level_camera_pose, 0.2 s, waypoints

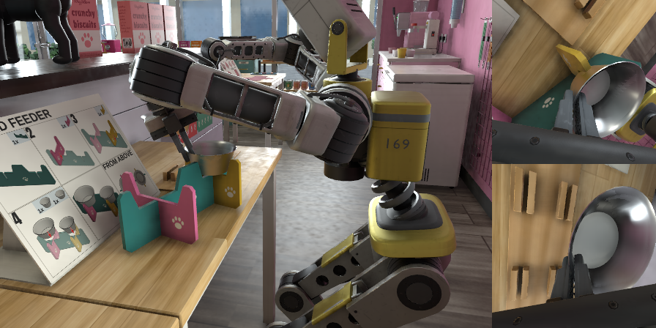R -172 241 1204, -37 93 -7, -91 -37 -16, 4. L -141 277 919, 36 93 11, 91 -37 20, 6. Base. Camera 408, -1 31 95, 100 2 0
R457560551463593493409463484004 L465569480536593511591463520006 B500500500

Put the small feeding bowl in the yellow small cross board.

R457560551463593493409462485000 L465571480536592511590462520000
